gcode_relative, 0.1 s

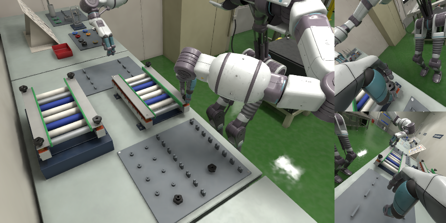R 671 -430 126, 0 0 -100, 0 100 0, 52, tips 21 22 153, 34 94 155, 9 94 154. L 531 131 112, -1 0 -100, 45 89 0, 37, tips 22 -29 153, 34 -86 154, 9 -87 154. Base. Camera 1034 774 723, -40 -64 -66, -85 53 0

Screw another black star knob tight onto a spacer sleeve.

T2 G91 G1 X2.3 Y5.6 Z7.0 A0.0 B0.0 C0.0 S36.4
